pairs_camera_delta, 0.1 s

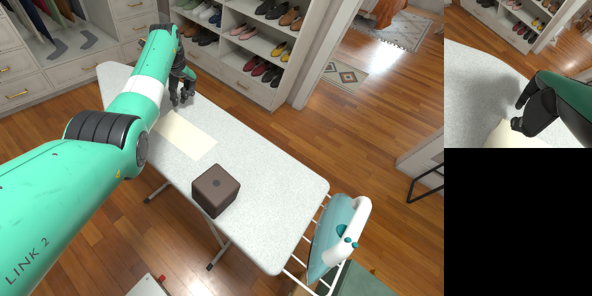R -164 -184 797, -27 74 62, 55 -41 73, 9, tips 21 37 153, 23 79 155, 9 55 93. Camera 1477, 11 -60 -79

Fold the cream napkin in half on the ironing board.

position x=+5 y=-16 z=-15 grip=+6 thumb thumb_x=+0 thumb_y=-5 thumb_z=+0 index index_x=-1 index_y=+5 index_z=+0 middle middle_x=+0 middle_y=+0 middle_z=-1
